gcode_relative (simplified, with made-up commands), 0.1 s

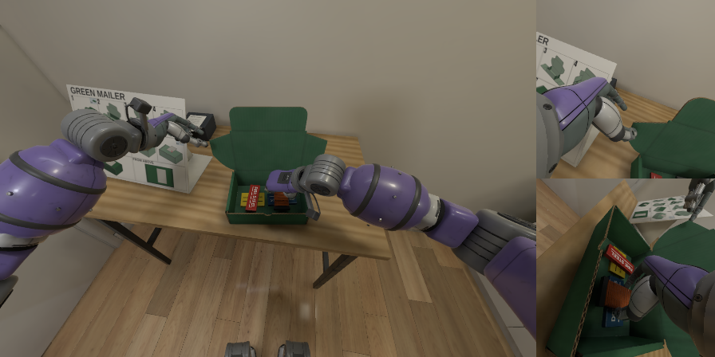R 496 -40 836, 32 -12 -94, 35 94 0, 29, tips 15 16 124, 15 76 125, 7 45 63, -10 43 56. L 571 187 1002, 30 -68 -68, -92 -40 0, 26, tips 15 -18 124, 15 -75 125, 6 -44 74, -10 -40 66. Base. Head 0 50. Camera 164 0 1308, 64 0 -76, 0 -100 0

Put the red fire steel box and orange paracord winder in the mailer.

T1 G91 G1 X0.0 Y0.0 Z0.0 A0.0 B0.0 C0.0 S14.0
T2 G91 G1 X0.0 Y0.0 Z0.0 A0.0 B0.0 C0.0 S25.7
